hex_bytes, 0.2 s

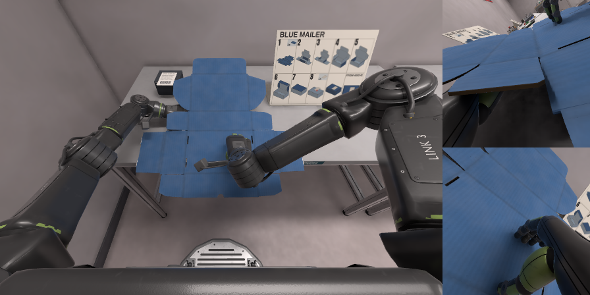R 35 469 330, -1 97 26, -1 -26 97, 77, tips 15 0 125, 21 93 125, 4 92 124, -13 95 122, -27 95 106. L -127 511 516, 47 88 6, -87 47 -12, 29, tips 55 -104 74, 26 -143 97, 5 -153 102, -18 -145 97, -40 -123 85. Base. Head 0 52. Camera 1310, 0 79 61, 100 0 0

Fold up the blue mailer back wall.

7FE7FC8058127EC7EF2FD7FF7EE7FE80080080080080C7FF8008008008007F3807800800800800800800B14800800800800800800800800800800800800800800800800800800800800
